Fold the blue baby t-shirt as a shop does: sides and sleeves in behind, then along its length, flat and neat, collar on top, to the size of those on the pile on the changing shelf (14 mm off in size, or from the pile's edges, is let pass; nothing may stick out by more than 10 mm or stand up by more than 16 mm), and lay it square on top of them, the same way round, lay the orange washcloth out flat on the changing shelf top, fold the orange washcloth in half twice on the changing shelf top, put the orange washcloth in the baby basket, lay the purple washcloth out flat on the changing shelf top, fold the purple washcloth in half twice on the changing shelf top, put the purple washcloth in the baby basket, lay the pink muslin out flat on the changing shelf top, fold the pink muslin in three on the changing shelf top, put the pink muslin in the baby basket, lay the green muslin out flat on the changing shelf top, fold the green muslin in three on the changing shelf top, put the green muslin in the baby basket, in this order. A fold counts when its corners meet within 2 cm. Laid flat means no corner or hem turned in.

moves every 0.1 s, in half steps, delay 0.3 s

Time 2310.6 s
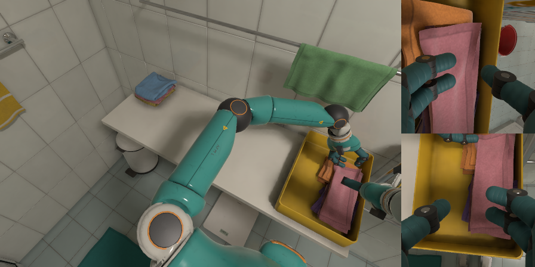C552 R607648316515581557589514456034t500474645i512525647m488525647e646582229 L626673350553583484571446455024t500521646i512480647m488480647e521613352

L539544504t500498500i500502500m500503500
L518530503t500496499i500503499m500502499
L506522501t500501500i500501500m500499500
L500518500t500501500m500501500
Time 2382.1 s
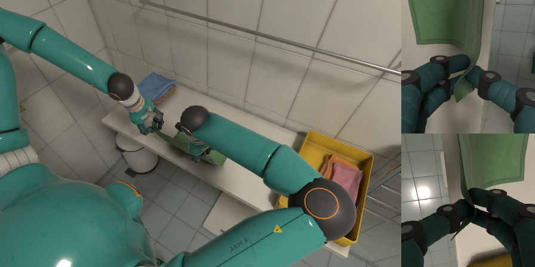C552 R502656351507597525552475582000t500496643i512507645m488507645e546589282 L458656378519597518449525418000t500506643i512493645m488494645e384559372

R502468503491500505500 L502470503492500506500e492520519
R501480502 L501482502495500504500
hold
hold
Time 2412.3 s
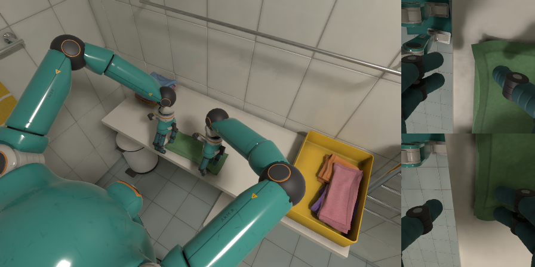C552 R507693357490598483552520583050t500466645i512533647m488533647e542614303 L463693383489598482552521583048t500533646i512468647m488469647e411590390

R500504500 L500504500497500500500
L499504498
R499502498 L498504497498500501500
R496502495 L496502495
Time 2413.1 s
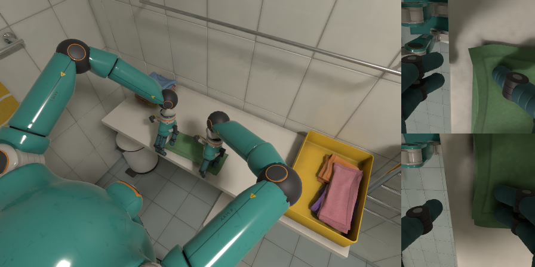C552 R506696357488598481552522583050t500466645i512533647m488533646e542616303 L463696383488597480552523582047t500533645i512468647m488469647e411592390

R493502488 L490502487t500501501
R492502483 L490504487
R491504482t500501500i500499500m500499500 L489504483
R489504480 L488504482
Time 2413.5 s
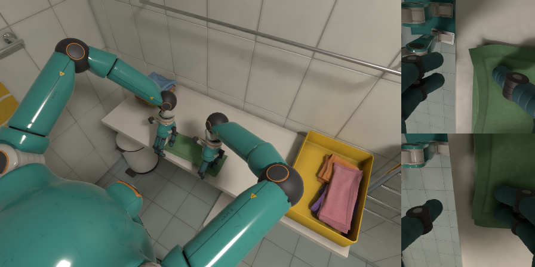C552 R505696355488597481552522583050t500466645i512533647m488533646e542614303 L462696381488597480552523582048t500533645i512468647m488469647e411591390

R489502480 L487504480
R488502479 L485504478
R487502477 L484504477
R486502476497500500500 L484504477
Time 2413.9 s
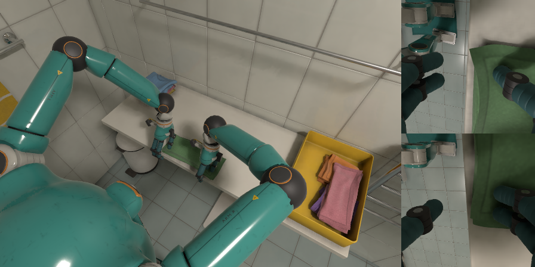C552 R503696351488597481552522583048t500467645i512532647m488532646e543614301 L460696377488597481552523582048t500533646i512468647m488469647e410589390

R487502474 L484504477
R491502482498500501500m500501501 L488504484
hold
hold
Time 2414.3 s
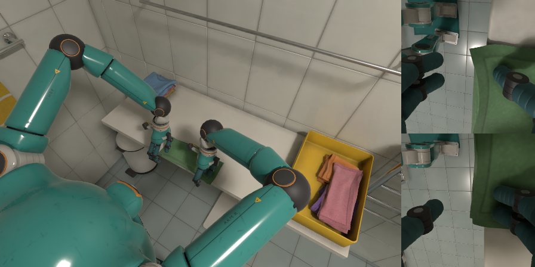C552 R501696348488597481552523583048t500467645i512532647m488532646e544613300 L457696373488597481552523583048t500533646i512468647m488469647e410588389

hold
R499506498508500494500m500500501 L498506497509500495500t500499500
R500508497518500488500m500499500 L498510497518500488500t500498500i500501500m500502500e498482491
R499510496524500486500t500504500i500497500m500498500 L496510495524500486500m500501500e498482491
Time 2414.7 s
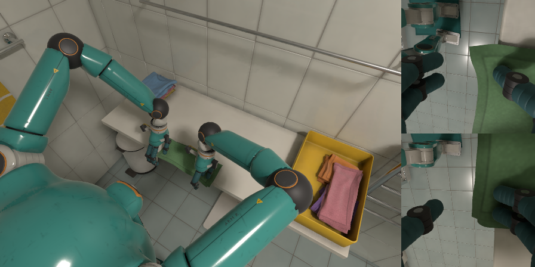C552 R499696346488597481552523583048t500467645i512532647m488532647e544613299 L456696372488597481552523582048t500533646i512468647m488469647e409587389

R499510496526500484500t500502500i500498500m500499500 L498510497524500486500t500499500e504484489
R499510496524500486500t500504500i500497500m500497500 L498510497524500486500i500501500e510478484
R499510496524500486500t500501500i500499500m500500501 L498510497525500483500t500499500m500501500e512484486
R499510496524500486500 L499510496523500484500i500502500e513492490
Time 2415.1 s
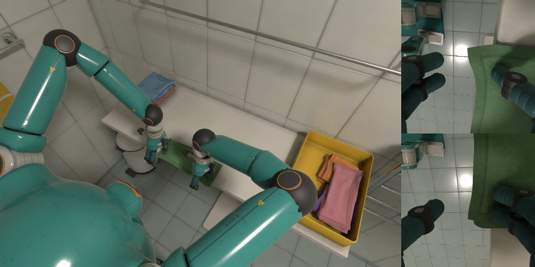C552 R499697345499600497553503585044t500469645i512530646m488529646e546609297 L456697372497600497553504585045t500531646i512469647m488469647e410583386

R498512497524500486500 L499508496524500486500i500501500e510506500
R500512497524500486500e497500505 L499510498524500486500t500499500i500502500m500501500e503522513
R500512497526502484500 L499510498526500484500e497538522
R502514499525502483500 L500510500528500483500
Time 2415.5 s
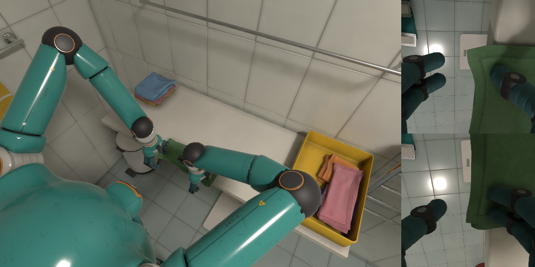C552 R499699345510598516552482584041t500470645i512529646m488528646e546608296 L455699371509598515553482583043t500530645i512470647m488470647e412581384

R500514500528500483500 L501512502529500482500e513550520
R500516497528500483500 L500512500529500482500e515562522
R502516499528500483500m500501501 L501512502529500482500e514572524
R501514502528500483500 L502510503529500482500e518576519
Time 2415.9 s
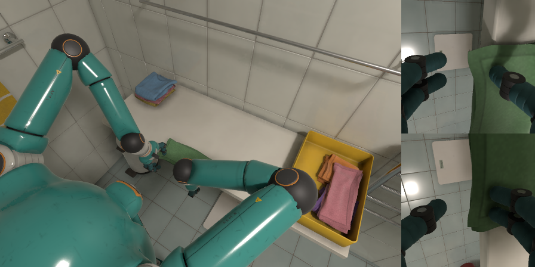C552 R500700346521593532549462578042t500470645i512529646m488529646e545608297 L456701372519593532550462578041t500529645i512471647m488471647e412587387

R501512502528500483500t500503500i500497500m500497500 L501510502528498483500m500501499e521578514
R502510503528500483500t500504499m500496499 L502506503529498482500t500496499i500504499m500504499
R505508506529500482500t500503500 L502506506529500482500t500497500i500504500m500504500
R504508505529502482500t500503500i500496500m500495500e472538532 L502506506529500482500t500498500i500502500m500502500
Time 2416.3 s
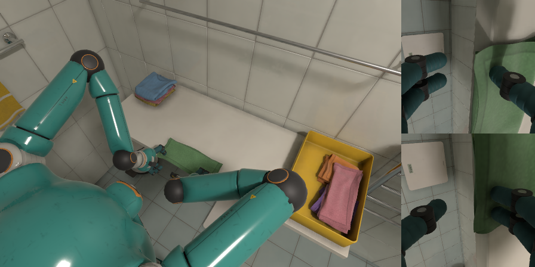C552 R500702346531580550542441568043t500470645i512529647m488531647e544616301 L456702372531581550543441568042t500530645i512471647m488471647e416601392

R504506505528502483500t500504500i500495500m500492500e434486568 L502504506528500483500t500494499i500505499m500505499
R505500506t500504500m500496500e438458560 L502500506t500496500i500505500m500505500
R506496508t500508500i500491500m500492500e472468522 L502496506t500493500i500509500m500508500
R505492506t500501500i500499500m500499500 L504490505t500500501i500501500m500500501
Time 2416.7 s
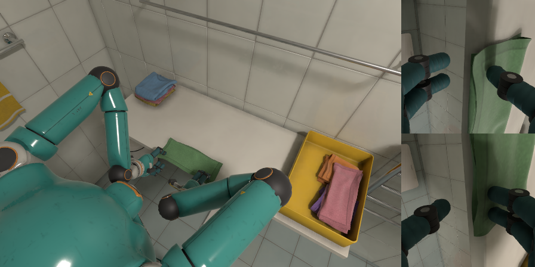C552 R500703347541563566534423553035t500474645i512526647m488527647e540625306 L457703373541563566534423554035t500527645i512475647m488474646e423615391

R505488503497500500500t500505499i500495499m500495499 L505488503498500501500t500494499i500504499m500504499
Rt500504500i500495500m500495500 L501494502t500496500i500505500m500505500
Li500504500m500505500
Rt500503501i500496501m500496501 L500500500t500497501i500503501m500504501
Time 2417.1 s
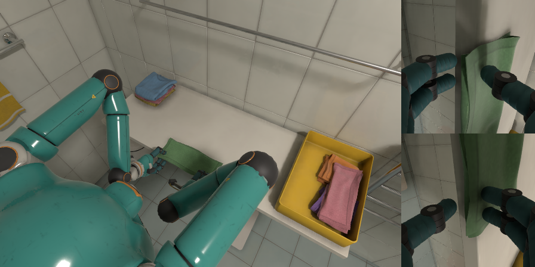C552 R502701348543560568532420551024t500480645i512520646m488521646e532618313 L458701374542560568532420551023t500521645i512481646m488480646e425616390

Rt500501500i500499500m500499500 Lt500497499i500502499m500502499
Rt500507498i500494498m500494498 Lt500491497i500507498m500507498
Rt500513495i500489496m500489496 Lt500486494i500512496m500511496
hold
